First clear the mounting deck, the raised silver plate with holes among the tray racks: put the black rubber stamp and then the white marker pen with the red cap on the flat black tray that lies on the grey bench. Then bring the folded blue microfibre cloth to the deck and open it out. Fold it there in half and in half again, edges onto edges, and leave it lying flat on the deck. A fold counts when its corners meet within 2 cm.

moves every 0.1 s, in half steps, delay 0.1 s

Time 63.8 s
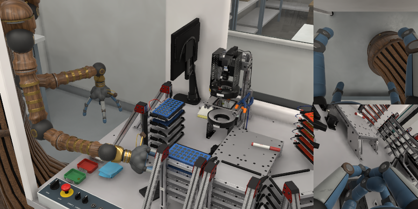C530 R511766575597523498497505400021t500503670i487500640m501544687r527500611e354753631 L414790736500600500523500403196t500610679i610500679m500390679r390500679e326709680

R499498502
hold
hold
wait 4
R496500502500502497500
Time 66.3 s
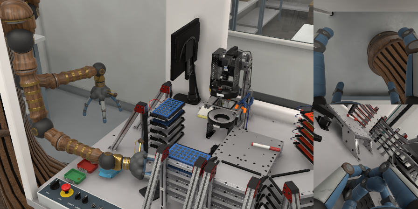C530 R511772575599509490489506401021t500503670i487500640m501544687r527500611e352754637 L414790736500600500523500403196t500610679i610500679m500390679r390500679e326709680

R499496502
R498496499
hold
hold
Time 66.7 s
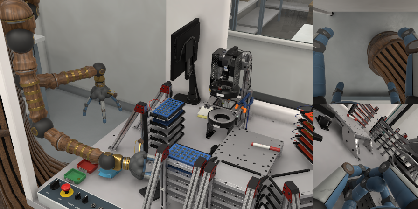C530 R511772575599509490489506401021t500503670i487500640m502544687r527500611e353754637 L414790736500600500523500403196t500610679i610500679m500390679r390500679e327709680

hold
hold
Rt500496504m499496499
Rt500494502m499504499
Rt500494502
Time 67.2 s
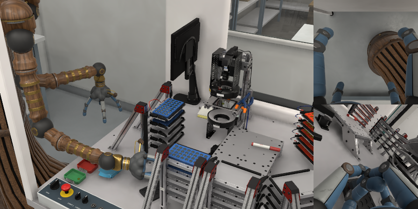C530 R511772575599509490489506401023t500501671i487500640m502544687r527500611e353754637 L414790736500600500523500403196t500610679i610500679m500390679r390500679e326709680

Rt500494502m498504499
Rt500494502m500504499
Rt500494502m500504499
Rt500494502m500504499
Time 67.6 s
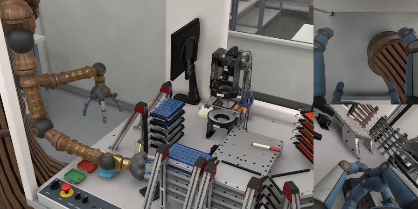C530 R511772575599509490489506401035t500493674i487500640m501548685r527500611e353754637 L414790736500600500523500403196t500610679i610500679m500390679r390500679e326709680

Rt500493502m500504499
Rt500494501m499504499
Rm499504499
Rt500500499m499504499
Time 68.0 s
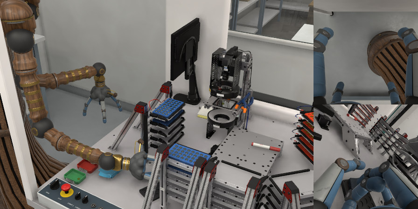C530 R511772575599509490489506401048t500484677i487500640m501552684r527500611e353754637 L414790736500600500523500403196t500610679i610500679m500390679r390500679e326709680

Rt500502498m500504499
R496492502m500504499
R489476504499496502500t500502498m500504499
R482458506499494502500t500501499m500504499
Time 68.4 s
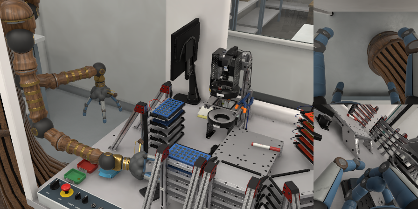C530 R511772575599509490489506401052t500485675i487500640m500557683r527500611e352754637 L414790736500600500523500403196t500610679i610500679m500390679r390500679e326709680

R478444508499494502500t500501498m500504499
R478438508499494502500t500500499
R483430505503494500500t500500499m500501499
R491422505510492500500t500501499m500499499
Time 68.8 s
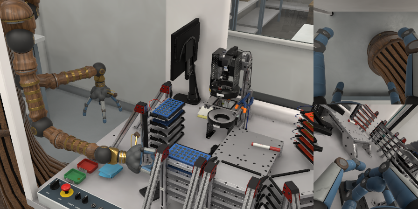C530 R507761576599510494494505400055t500486673i487500640m500561682r527500611e351755640 L414790736500600500523500403196t500610679i610500679m500390679r390500679e326709680

R496408505518494500500t500502498
R500396503525494497500m500498499
R505390504527494496500m500498499
R506390502528494497500m500498499
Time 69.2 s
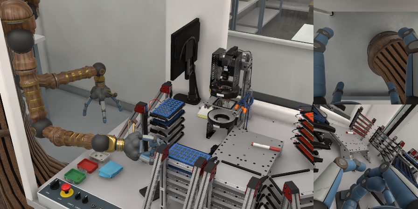C530 R506742577599511500498518402052t500488671i487500640m500560681r527500611e352754636 L414790736500600500523500403196t500610679i610500679m500390679r390500679e327709680

R505392504528494497500t500499501m500498499
R503394503527494496500t500499502m500499499
R503408503523496498500t500498502
R502428501518498497500t500498503
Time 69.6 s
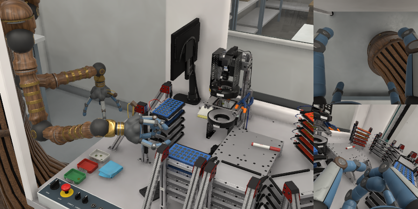C530 R507718578599508506502539408050t500488672i487500640m500557679r527500611e356752625 L414790736500600500523500403196t500610679i610500679m500390679r390500679e327709680

R500460503510498498500t500498503
R499486504t500498503
hold
hold
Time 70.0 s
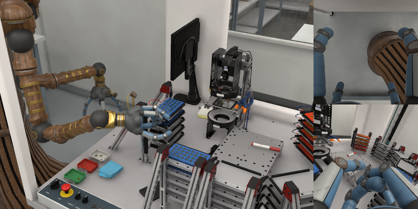C530 R508709578599507508504547412053t500485676i487500640m500557679r527500611e358750621 L414790736500600500523500403196t500610679i610500679m500390679r390500679e327709680

Rt500493501i496500499m500495501
Ri503500505m500496501
Rt500493501i505500507
Rt500493500i505500506m500496501
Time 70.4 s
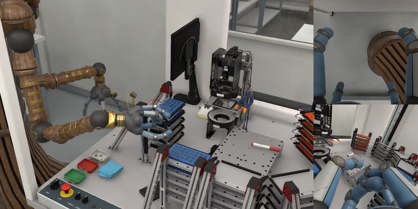C530 R508709578599507508504546411056t500478677i488500644m500554680r527500611e358750621 L414790736500600500523500403196t500610679i610500679m500390679r390500679e327709680

Rt500495500i505500506
Rt500498499i506500506m500496501
Rt500502498i506500506m500496501
Rt500501500i506500506m500496501
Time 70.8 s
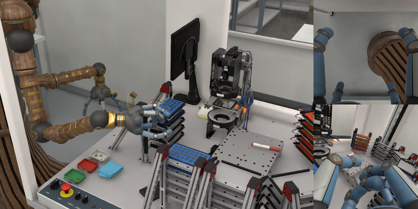C530 R508709578599507508504546411057t500473677i495500651m500550681r526500613e358750621 L414790736500600500523500403196t500610679i610500679m500390679r390500679e327709680

Rt500499501i506500506m500495500
Rt500497503i506500506m500494500
Rt500497502i506500505m500494499
Ri507500505m500494499
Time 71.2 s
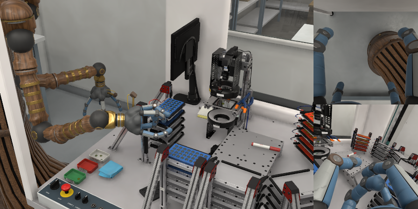C530 R508709578599507508504546411052t500472678i502500659m500544681r526500613e358750621 L414790736500600500523500403196t500610679i610500679m500390679r390500679e327709680

Ri507500505m500494499
R497496500501500498500t500499500i507500505m500494499
R500490497503500497500i507500505m500494499
R502484494505500497500i507500505m500494499
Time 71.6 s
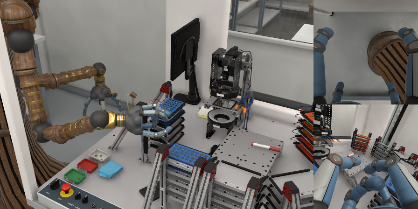C530 R508709578599506508504547412047t500470679i510500665m500537680r526500613e358750621 L414790736500600500523500403196t500610679i610500679m500390679r390500679e327709680

R505476491507502495500i507500505m500494499
R509468486508502493500i508500504
R510458482510502490500i508500504e520490485
R512450479513502487500i508500504e523490485
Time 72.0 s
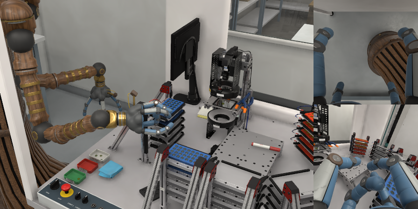C530 R510703575600502507505552415041t500470679i519500670m500531679r526500613e360749618 L414790736500600500523500403196t500610679i610500679m500390679r390500679e327709680

R516444477515502484500i508500504e525488479
R516436471518502484500i508500504e527486476
R517426470521502481500i508500503e532482477
R518418468525502479500i508500503e536480478
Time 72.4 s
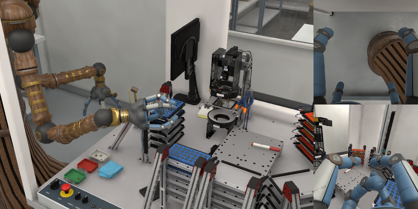C530 R514690568599490506511562422040t500470679i529500675m500530679r526500613e365746614 L414790736500600500523500403196t500610679i610500679m500390679r390500679e326709680

R518410465526502477500i508500503e542478477
R519404464527502476500i509500503e545476477
R517396463531500474500i509500503e549474478
R514390460534500471500i509500502e554472482
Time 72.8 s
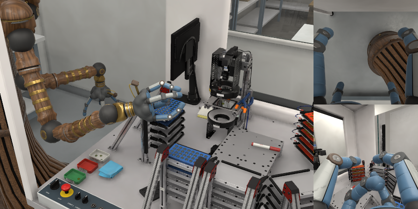C530 R519672561597475502520573434040t500470679i537500679m500530679r526500613e374741608 L414790736500600500523500403196t500610679i610500679m500390679r390500679e326709680

R513386459538498469500i509500502e558468485
R511384458541496469500i509500502e562466491
R510386456542496467500i509500502e565464496
R507388457546494465500i509500501e567462500
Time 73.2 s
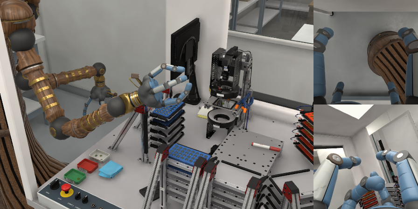C530 R523644550588453493542582462040t500470679i550500682m500530679r526500613e387734605 L414790736500600500523500403196t500610679i610500679m500390679r390500679e326709680

R504390457547492464500i509500501e570460506
R503396456550490464500i509500501e571458511
R504406454552488465500i509500501e571456517
R505418455555486464500i509500501e572454522
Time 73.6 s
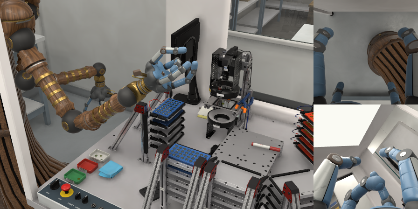C530 R525620539574436479565576497041t500470679i561500683m500530679r526500613e402725605 L414790736500600500523500403196t500610679i610500679m500390679r390500679e326709680

R507430459556484466500i509500500e571452530
R510440462556484466500i509500500e571452537
R515454466558482467500i509500500e570450541
R520468470558482467500i509500500e564448545
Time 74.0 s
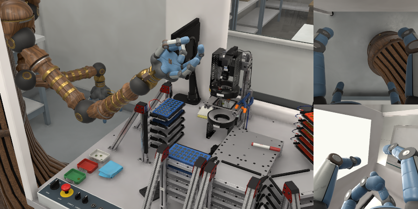C530 R527606528561432460579551534041t500470679i571500684m500530679r526500613e416715610 L414790736500600500523500403196t500610679i610500679m500390679r390500679e326709680

R525480476556480469500i509500499e562448550
R533492478565476468500i509500499e566444559
R539500493560478471500i509500499e559446558
R541510500553480476500i509500499e550452556
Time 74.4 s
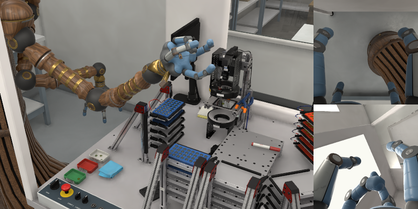C530 R534604522555440441578511562041t500470679i582500683m500530679r526500613e429705619 L414790736500600500523500403196t500610679i610500679m500390679r390500679e326709680

R546518507552480478500i509500498e546452555
R549524516550480479500i509500498e540454553
R549526525548480482500i509500498e535456552
R550528530544480484500e531460548
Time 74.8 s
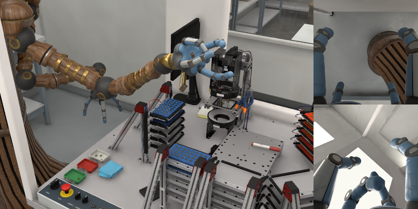C530 R546610523556456430565472570041t500470679i593500681m500530679r526500613e438695630 L414790736500600500523500403196t500610679i610500679m500390679r390500679e326709680

R548526533540482486500i504500499e527462543
R545526534536484491500i503500500e523464539
R539522534532484492500e519466534
R533520535528486491500i502500500e514472527
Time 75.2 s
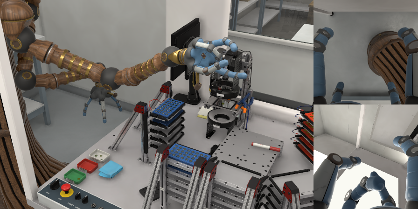C530 R557617530563471428552446566041t500470679i599500680m500530679r526500613e443688640 L414790736500600500523500403196t500610679i610500679m500390679r390500679e326709680

R528518533523490493500i503500500
R523512526519492495500
R515506520513494497500i503500500
R507504513508496499500i503500499
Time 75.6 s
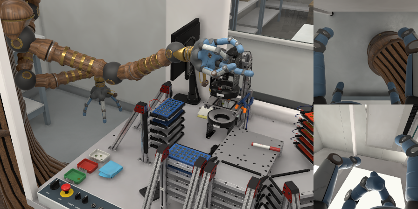C530 R564621537567480429544433560041t500470679i603500680m500530679r526500613e445684646 L414790736500600500523500403196t500610679i610500679m500390679r390500679e326709680

Ri504500499
R496496502
hold
Ri502500500
Ri502500500
Ri502500500
hold
R493496502i501500500
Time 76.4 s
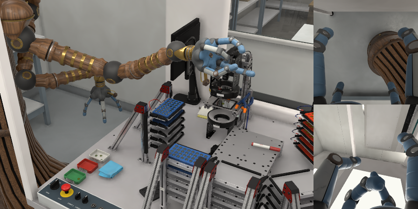C530 R565622538568482429543432559041t500470679i609500679m500530679r526500613e446683647 L414790736500600500523500403196t500610679i610500679m500390679r390500679e326709680

hold
hold
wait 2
R496498499504498495500
R495502493509496492500
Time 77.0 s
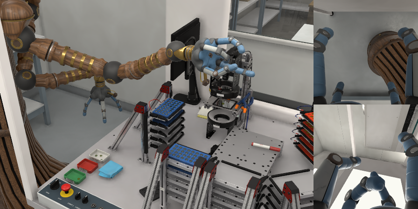C530 R565622538568482429543432559041t500470679i610500679m500530679r526500613e446683647 L414790736500600500523500403196t500610679i610500679m500390679r390500679e326709680

R497506487516496487500
R500510482521494481500
R501512480526492475500e508478499
R499516473534490471500e510472500
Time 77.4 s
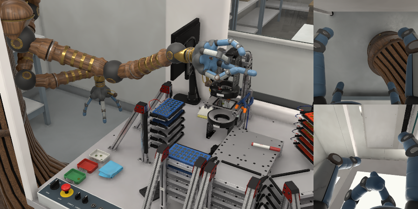C530 R566624535569483429534421552041t500470679i610500679m500530679r526500613e446682646 L414790736500600500523500403196t500610679i610500679m500390679r390500679e326709680

R500518474539488465500e510472498
R501520473546490460500e511468493
R503526471551490454500e511466493
R503528471554488449500e509464495
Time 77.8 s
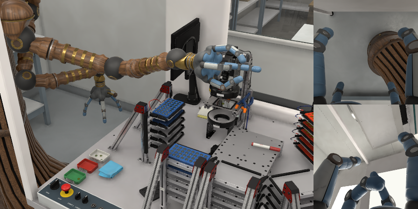C530 R567629528570485430507404527041t500470679i610500679m500530679r526500613e448677646 L414790736500600500523500403196t500610679i610500679m500390679r390500679e326709680

R503534474560488445500e509464495
R503534477565490442500
R507538482569492437500
R507538485571492434500
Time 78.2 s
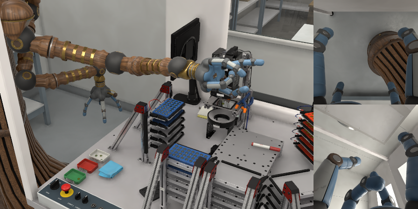C530 R569637521570488430465409480041t500470679i610500679m500530679r526500613e450670646 L414790736500600500523500403196t500610679i610500679m500390679r390500679e326709680

R508542491575494432500
R511546496578496432500
R516548508580498431500
R517550517582500430500
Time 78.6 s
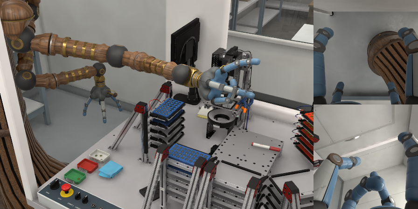C530 R572647519569493428431463438041t500470679i610500679m500530679r526500613e451661646 L414790736500600500523500403196t500610679i610500679m500390679r390500679e326709680

R521552528585502430500
R525550539585504433500
R532548549586504436500
R536544560584506437500
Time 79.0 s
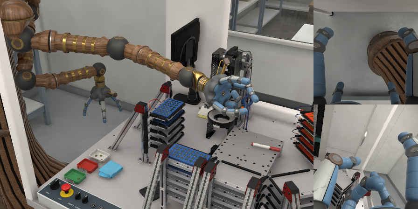C530 R577660524567504426432545441041t500470679i610500679m500530679r526500613e453652647 L414790736500600500523500403196t500610679i610500679m500390679r390500679e326709680

R536540570584508442500
R538534580583508446500
R542526585579506451500
R541518590577506457500
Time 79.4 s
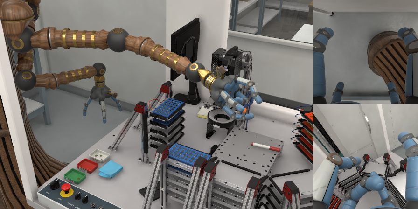C530 R586670539568520430465593492041t500470679i610500679m500530679r526500613e453643649 L414790736500600500523500403196t500610679i610500679m500390679r390500679e326709680

R539510591573506461500
R537502591566506466500
R533498589560504471500
R530492584554502474500
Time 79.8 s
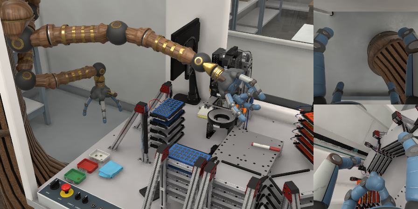C530 R595674557573532440493591540041t500470679i610500679m500530679r526500613e453635651 L414790736500600500523500403196t500610679i610500679m500390679r390500679e326709680

R525488574548502479500
R518484564539502483500
R511488553533502488500
R508488540525500492500
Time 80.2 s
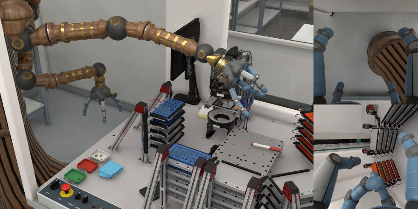C530 R603673576578540453511566575041t500470679i610500679m500530679r526500613e452630651 L414790736500600500523500403196t500610679i610500679m500390679r390500679e326709680

R504490527515500494500
R498494512
hold
hold
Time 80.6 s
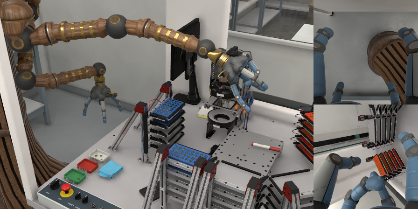C530 R606672583580542457515555582041t500470679i610500679m500530679r526500613e452629651 L414790736500600500523500403196t500610679i610500679m500390679r390500679e326709680

hold
R492496501501500498500
R492498501 L499502502
R493504502e500520487 L499508502e506510502
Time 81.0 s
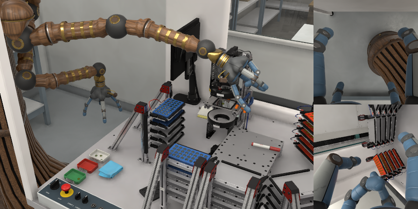C530 R606672582580542458515554583041t500470679i610500679m500530679r526500613e452629651 L414790736500600500523500403196t500610679i610500679m500390679r390500679e326709680

R493516502e501532486 L497518500e504520501
R493528502e502544488 L497528500e506532499
R494534501e502554491 L499538502e506540499
R494542501e502560491 L499546502e506544502
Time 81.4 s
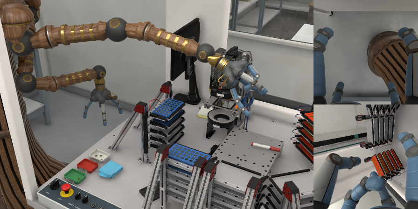C530 R605678583580542458515554583041t500470679i610500679m500530679r526500613e452632651 L414796736500600500523500403196t500610679i610500679m500390679r390500679e326713680

R493546502e502560491 L497550500e505544504
R493544502e502560491 L496548502e505544504
R493536502e502556491 L497538503e504540501
R493534502e502552491 L499536502e506538499
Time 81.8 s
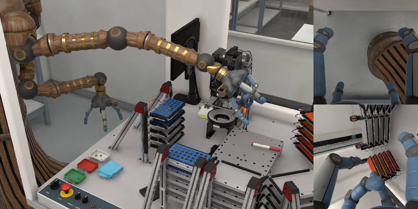C530 R606689583580542458515554583041t500470679i610500679m500530679r526500613e452642651 L414807736500600500523500403196t500610679i610500679m500390679r390500679e326723680

R493532502e500552490 L497536500e506538499
R492534501e502554491 L497538500e504542501
R493536502e502556491 L499540502e506544502
R493538502e503558490 L499542502e506542502
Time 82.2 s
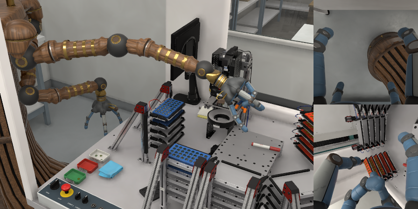C530 R605696583580542458515554583041t500470679i610500679m500530679r526500613e452651651 L413814736500600500523500403196t500610679i610500679m500390679r390500679e326731680

R494536501e502556488 L499538502e504540501
R494536501e500556490 L497538500e504540501
R493536502e502556491 L497538500e504540501
R493536502e502554491 L499540502e504542501
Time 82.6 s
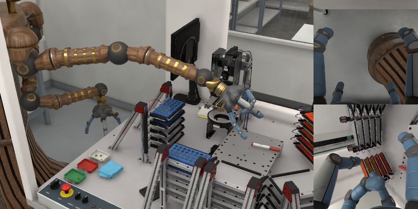C530 R606706582580542458515554583041t500470679i610500679m500530679r526500613e452660651 L413824736500600500523500403196t500610679i610500679m500390679r390500679e326741680

R493534502e502554491 L499538502e506542502
R494534501e502554491 L499536502e506540499
R494534501e502554491 L499536502e506540499
R494536501e502554491 L497540500e504542501
